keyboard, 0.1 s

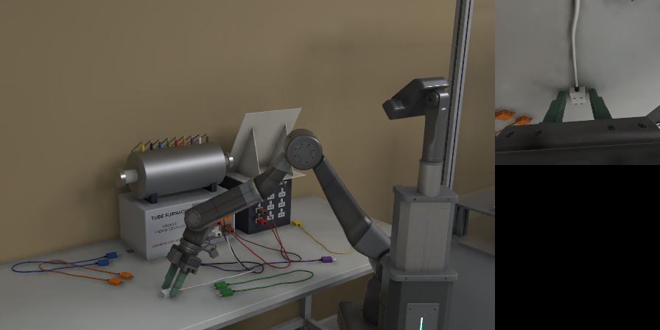R -219 765 1458, -41 87 -28, 57 0 -82, 39. Base. Camera 781, 0 25 97, 100 -1 0

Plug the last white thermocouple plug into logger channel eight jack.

> x39
